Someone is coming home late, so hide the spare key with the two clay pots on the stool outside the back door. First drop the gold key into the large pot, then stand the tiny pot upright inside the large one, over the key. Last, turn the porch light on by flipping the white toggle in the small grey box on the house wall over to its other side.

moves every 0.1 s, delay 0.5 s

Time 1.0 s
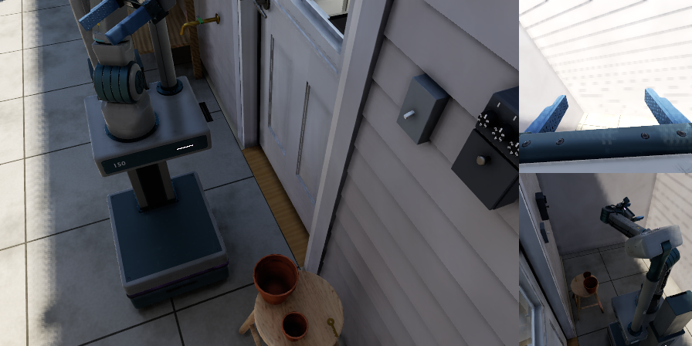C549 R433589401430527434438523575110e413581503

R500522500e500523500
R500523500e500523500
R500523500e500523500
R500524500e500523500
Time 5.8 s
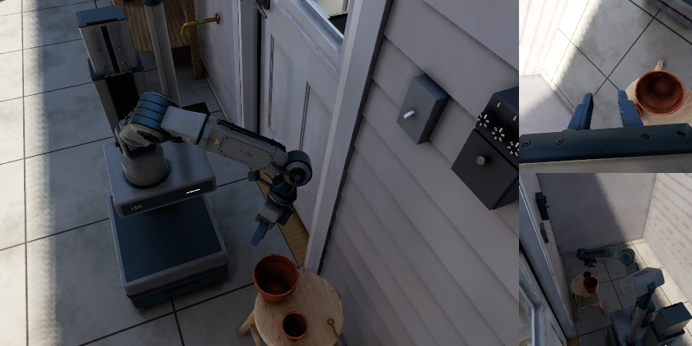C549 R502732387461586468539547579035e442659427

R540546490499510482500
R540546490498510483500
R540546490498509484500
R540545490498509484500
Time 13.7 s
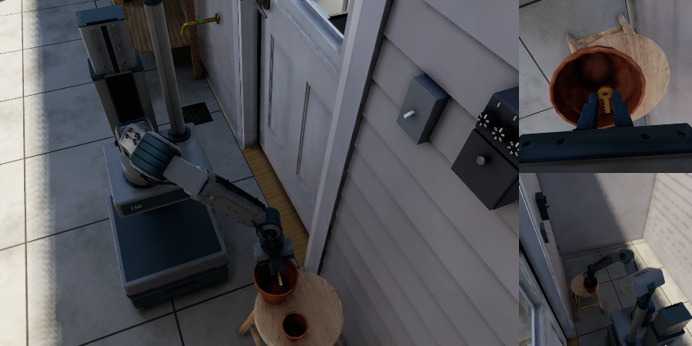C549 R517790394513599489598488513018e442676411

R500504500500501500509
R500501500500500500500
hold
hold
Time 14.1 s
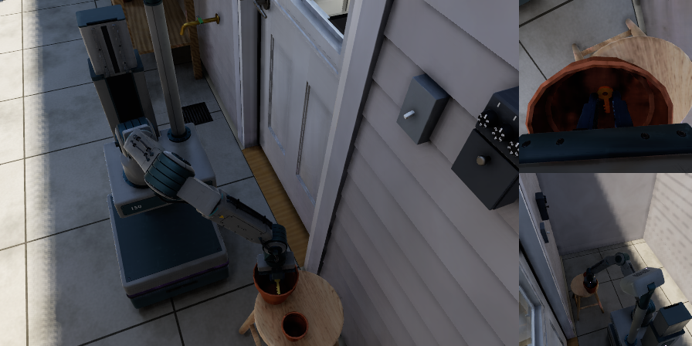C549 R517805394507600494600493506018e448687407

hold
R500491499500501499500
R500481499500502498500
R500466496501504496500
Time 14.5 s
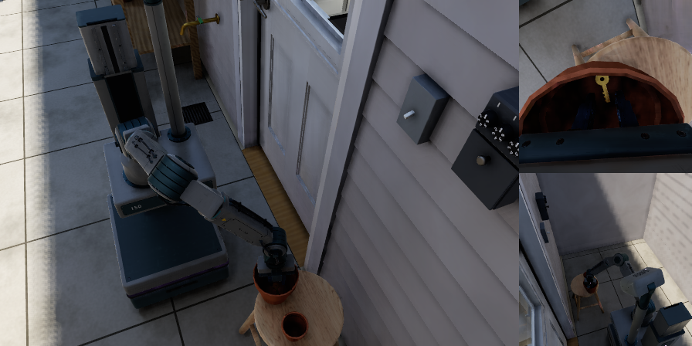C549 R517808394507600494600494505027e449689407

R500458491501505495504e476477501
R499455480501507494500e471480498
R498461471502508493500
R497471461502508492500
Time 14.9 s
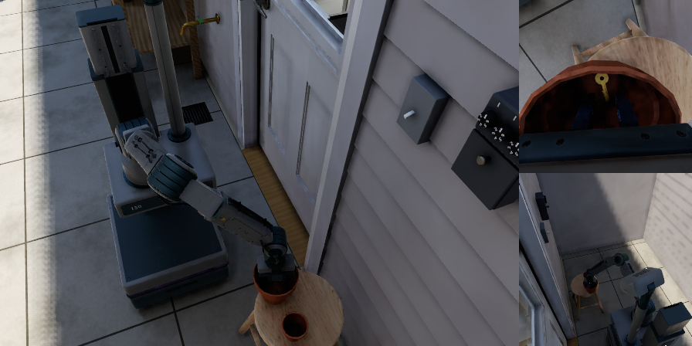C549 R517805394507600494600493504027e449688407

R496481454501508492500
R496492450501508492500
R496498451501507493500
R496501460501505494500e486519485
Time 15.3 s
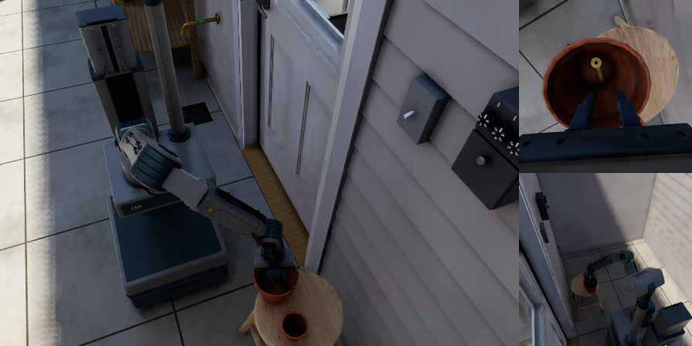C549 R516789389514599494599486496031e441680408

R497501473501504496500e490515489
R498501486e494508494
hold
hold
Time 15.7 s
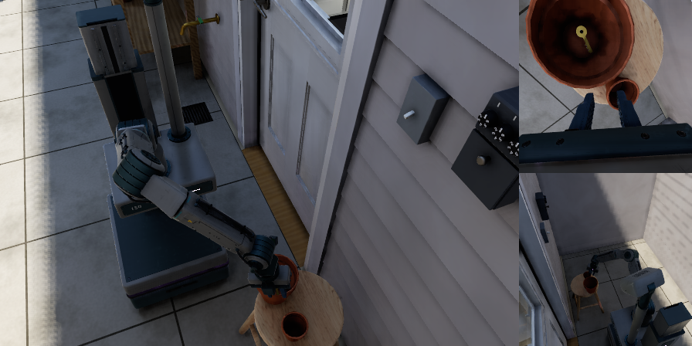C549 R515783371524597494596475485031e431680403

hold
hold
R502507500
R505516500
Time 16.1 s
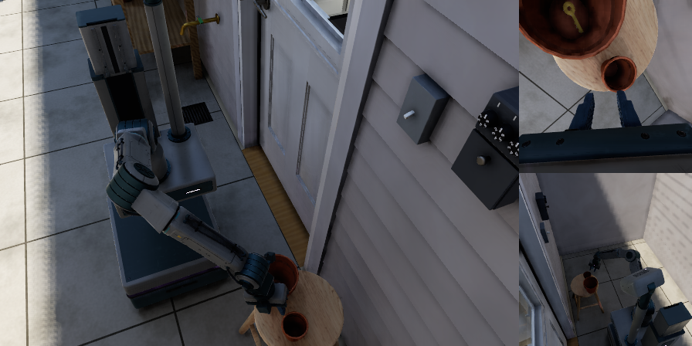C549 R514783361529596494594471480031e427686399

R508529500
R510536500
R511538500
R510534499
R508527499499500499500e509521496
R506522499
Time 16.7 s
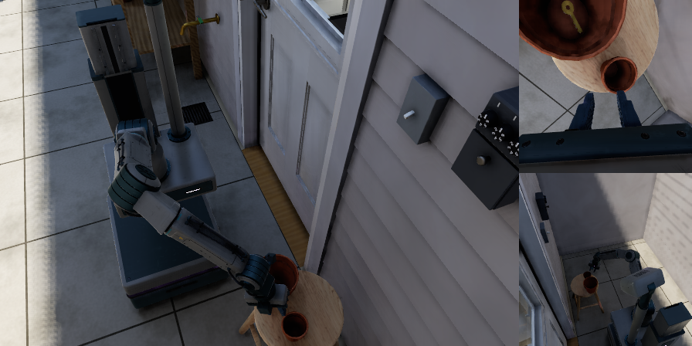C549 R515786361529596494594471480031e429688398

R504514499
R503508499
R502503500
R501501500
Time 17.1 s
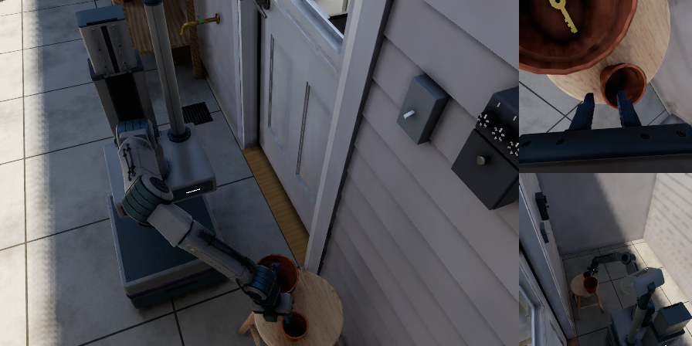C549 R519800361528596494594471480031e435698397

hold
hold
R500500500500500500468
hold
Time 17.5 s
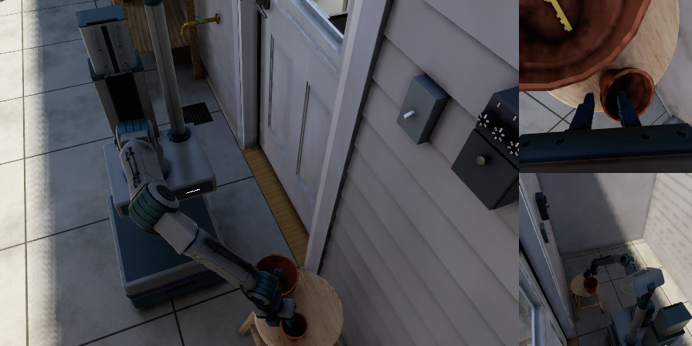C549 R521807360529595494593470480031e437703396

hold
hold
hold
hold
R500494500
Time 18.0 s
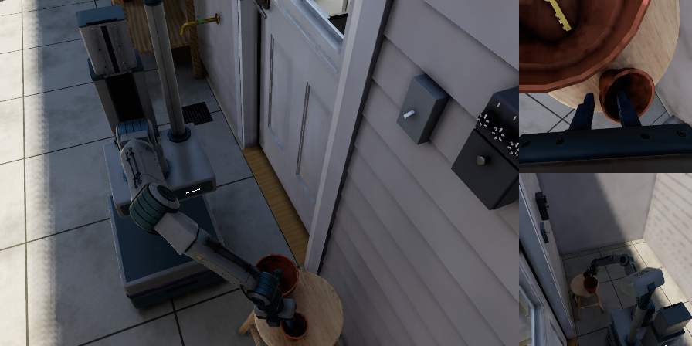C549 R521807360529595494593470481030e437703396

R500485500500500500500
R500470500
R499456501500500501500
R498446504e490468508
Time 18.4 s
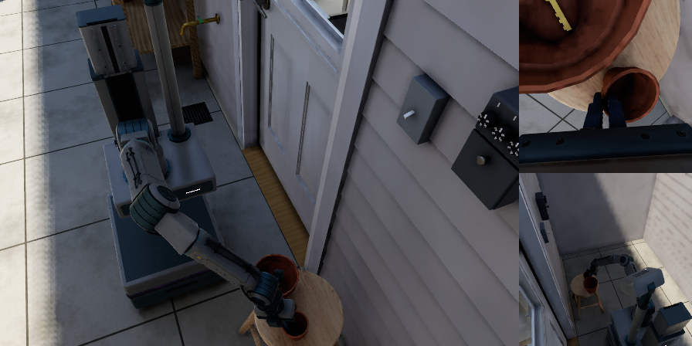C549 R521807360529596494594470481007e438703396

R497443508500500502500e489467510
R494448516501500502500
R491456527501500503500
R487467536501500503500
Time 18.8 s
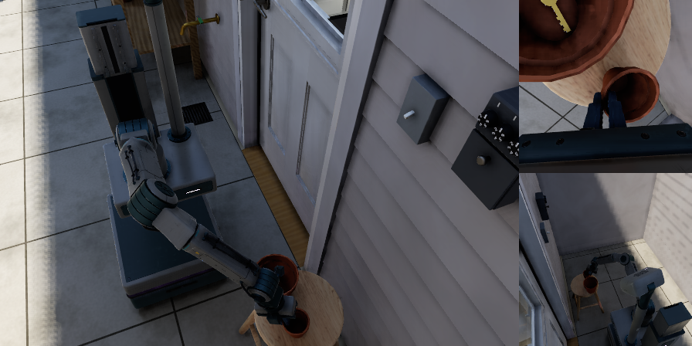C549 R521800360529596494594470481007e437700396

R485478543501500503500
R484488547501500503500
R483496549501500504500e494473519
R486499544
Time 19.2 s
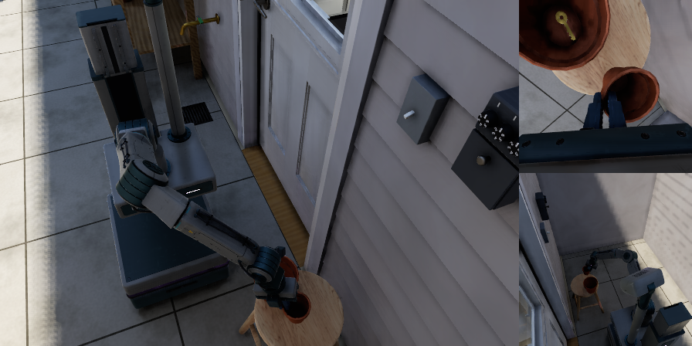C549 R519778365526596494594473480007e432686401

R489501532501499502500
R493500519
R497500508501500501500
hold
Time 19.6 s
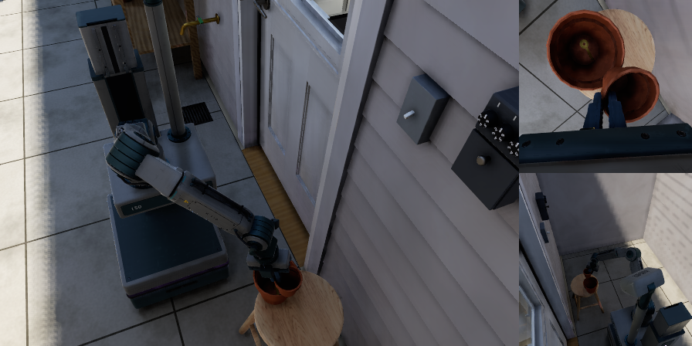C549 R513770382522597495595477480007e429671409

hold
R500500500
R500501500
R499507500
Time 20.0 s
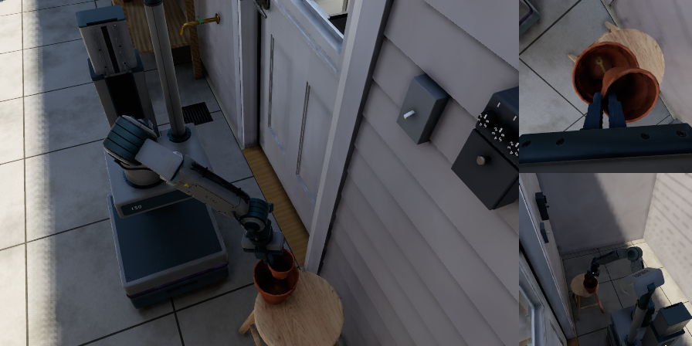C549 R509770394519598496596480480007e428664415

R499516500
R499529500
R499538500
R499545501e515521488
R500545500e516523488
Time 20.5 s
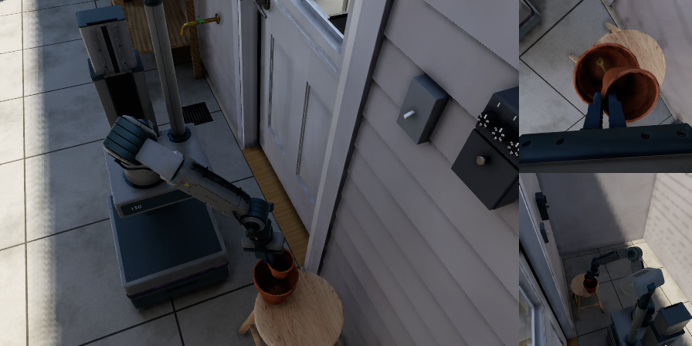C549 R510771394519598496596481480007e428664415

R500543500e517523490
R500538500e516520493
R499529501
R500519500
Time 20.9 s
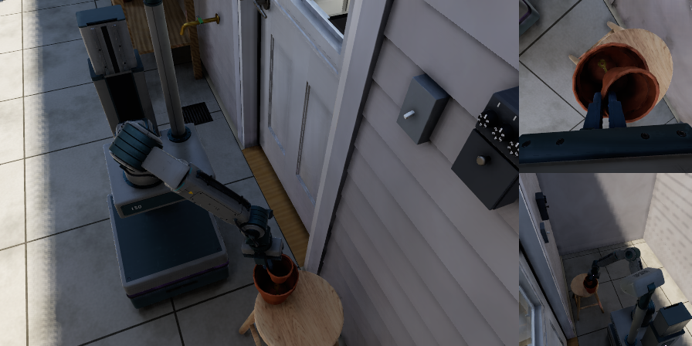C549 R509781394519598496596481480007e432668412

R500511500
R500507500
hold
R500500500500500500515
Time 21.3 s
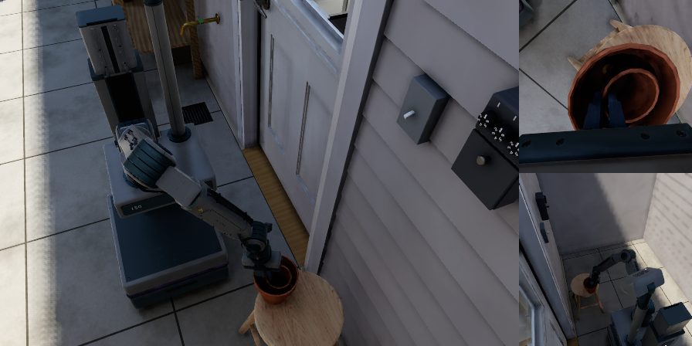C549 R509799394519598496596481480007e438678408

R500499500500500500505
hold
hold
hold
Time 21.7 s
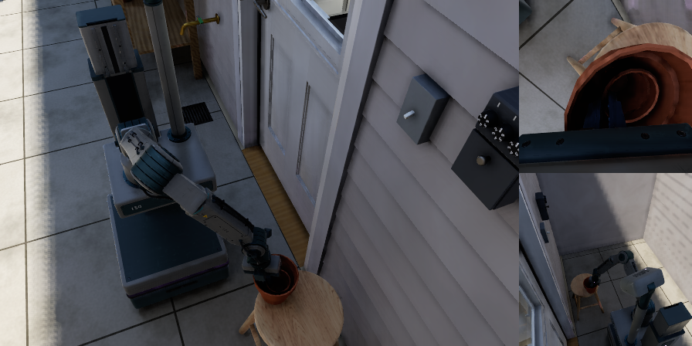C549 R509805394519598496596481480007e441681407

hold
hold
hold
R499495500
R498488500
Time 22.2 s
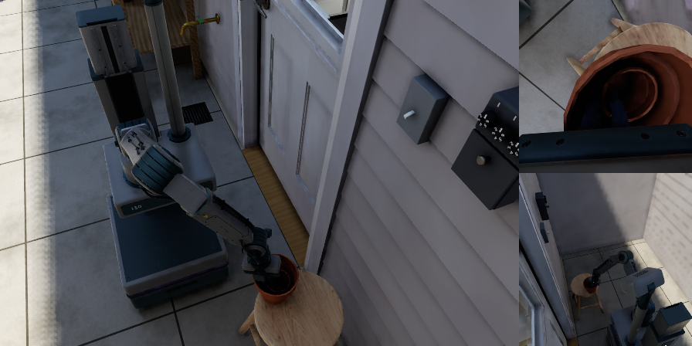C549 R509805394519598496596481480012e441681407

R497475500
R497464501
R498452500501501498500e474476506
R500445501503502497500e468477505
R501442500506505495500
R505441502509507493500
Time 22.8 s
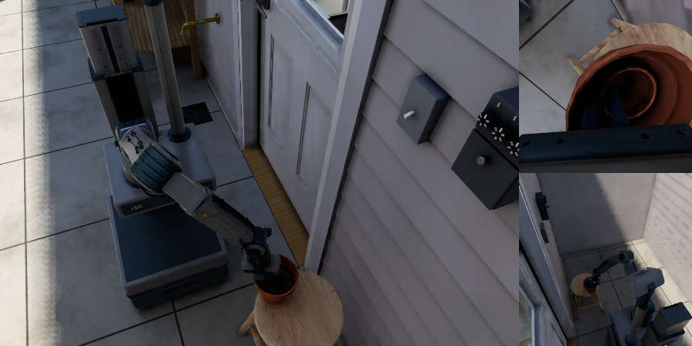C549 R509803394519598496596481480012e440680408

R509441502511508491500
R514441503512508490500e471493499
R519443503513509489500e477498497
R523443502513510489500e483500497
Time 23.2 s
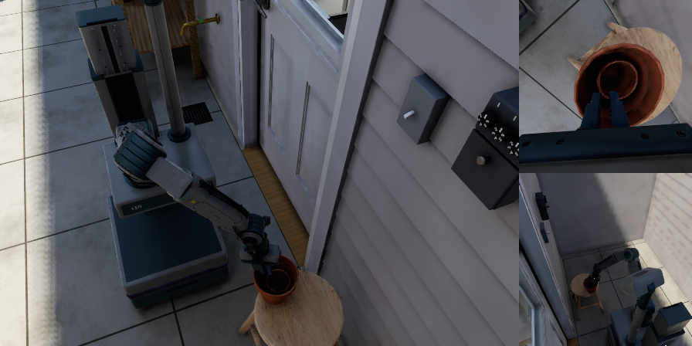C549 R508785394521598497595479478012e431670410

R525444502514510489500
R525444503514510488488
R525445503514510488500
R525444502514511488500e494501498
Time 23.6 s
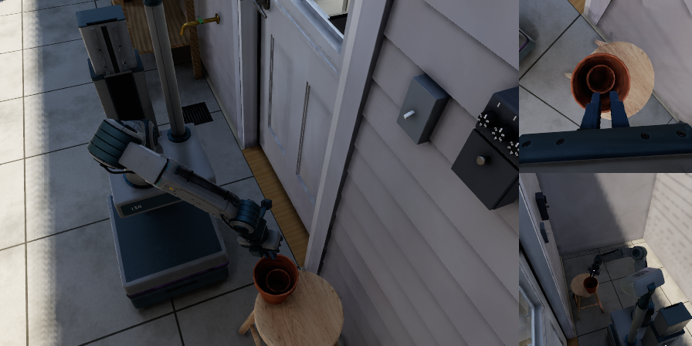C549 R511761395532594507590472465012e418664412

R525445502514510488500e496502498
R524446501514510488500e497501498
R524446501513510488500e499500500
R524445501513511488500e501500500
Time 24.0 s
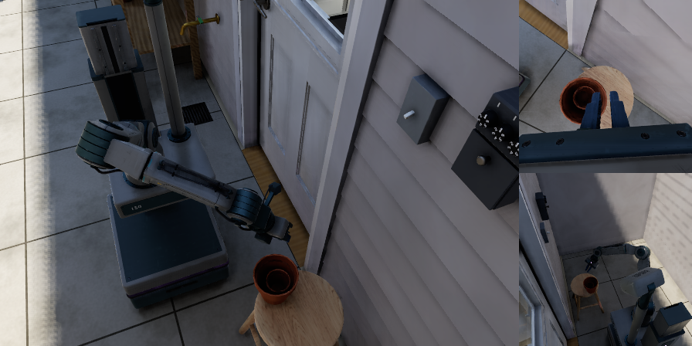C549 R521739396548586518579467448012e412664411

R523445501514510488500
R523445501514510488500
R523446500513510488500
R524444501513511488500
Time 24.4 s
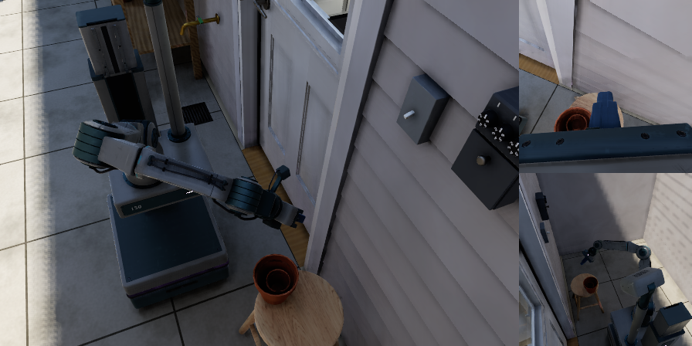C549 R531716397564573525565467432000e411664411

R524444501513511488500e509497504
R523443501513510488500
R523443500513510488500
R523442500513510488500
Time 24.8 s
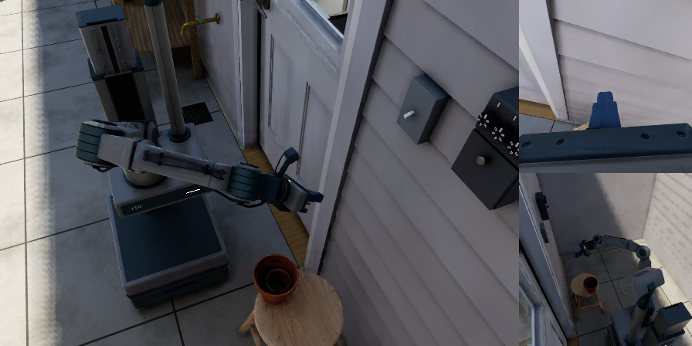C549 R540694397578556527549472417000e412663412

R523443500513510489500
R521446499512509489500
R517456499510508491500
R512470499507506494500
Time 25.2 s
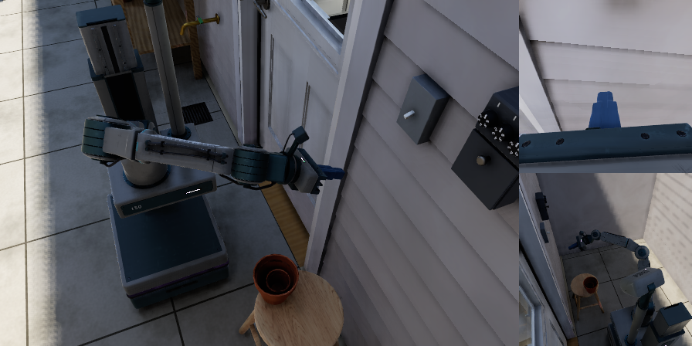C549 R550672398589538523532481407000e415662414

R506484499503503497500
hold
hold
hold
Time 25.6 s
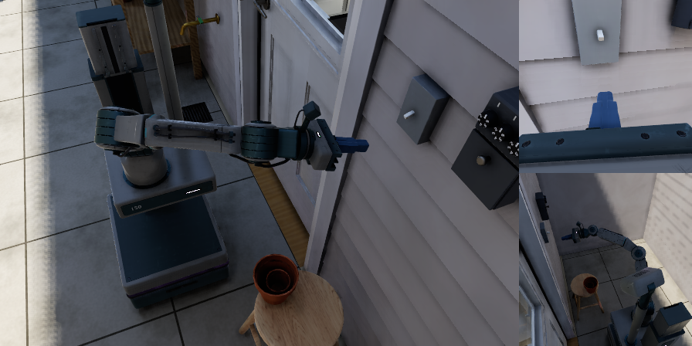C549 R559649398597520516517495402000e423658419

hold
R504501502
R510501504
R518501508
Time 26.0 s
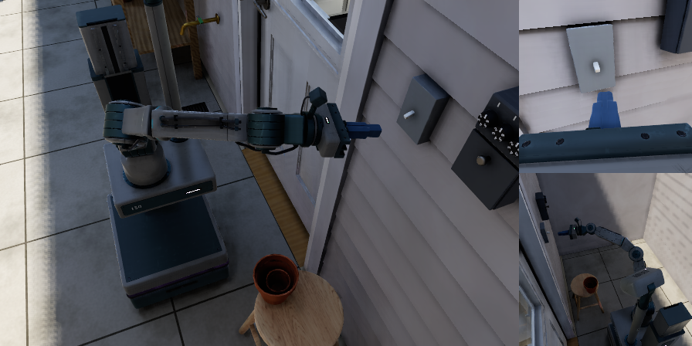C549 R562641397598514512512500401000e426657421

R523501509e521506501
R525501510e524507502
R523500509501500499500e523506505
R516496507e519504507
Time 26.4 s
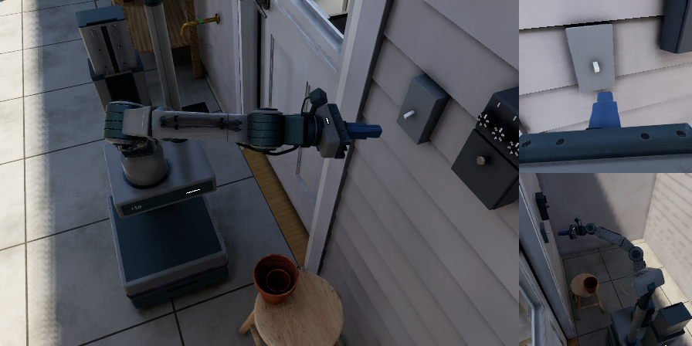C549 R563641398598514512512500401000e426657421

R509491504e513501506
R503489501e509500505
R501489500e507499505
R500491501e505499504
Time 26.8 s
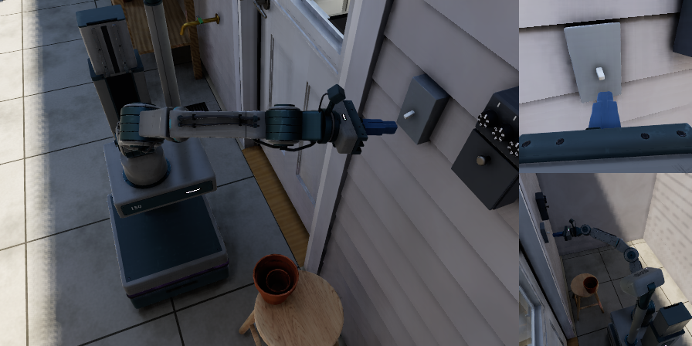C549 R572642401598514512512500401000e434659422

R501491501e504499503
Re503500501
hold
hold
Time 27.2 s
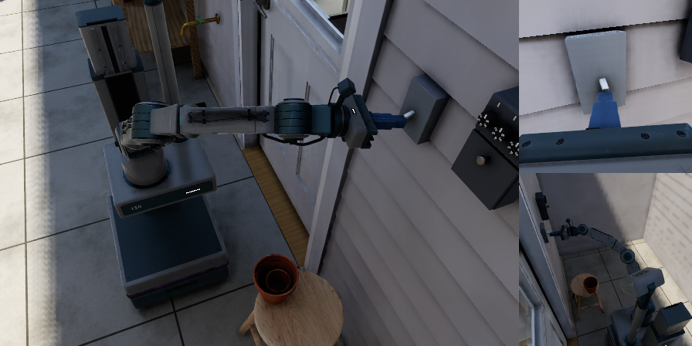C549 R575639403598514512512500401000e440660425

hold
R493500498
R486501495500500500540
R475501490500500500540
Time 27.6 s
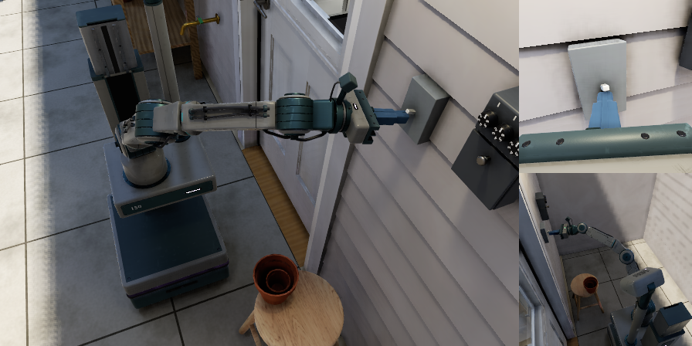C549 R576636403598513512512500401000e442660426

R468502487500500500540
R462501485500500500540
R461501485500500500540
R463502485500500501540e464498492
R464502486
